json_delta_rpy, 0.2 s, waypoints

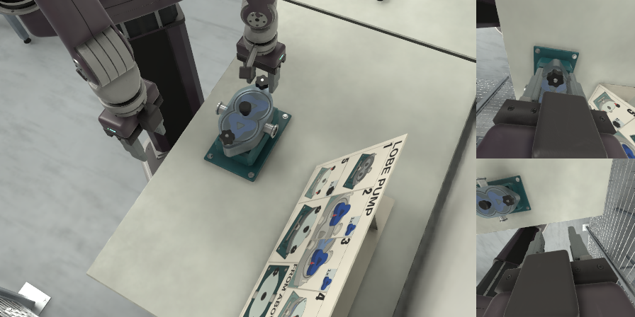R 415 -73 292, 0 0 -100, 65 -76 0, 49. L 267 207 133, 0 -1 -100, 80 60 0, 49. Base. Camera 852 -23 943, -46 11 -88, 38 92 -8

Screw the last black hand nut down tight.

{"right": {"position": {"x": 0.0, "y": 0.1, "z": 0.0}}, "left": {"position": {"x": 0.3, "y": 0.0, "z": 0.2}, "rotation": {"roll": 0.0, "pitch": 0.0, "yaw": 0.3}}, "base": {"forward": 0.1, "left": 0.1, "turn_left": 0.0}}
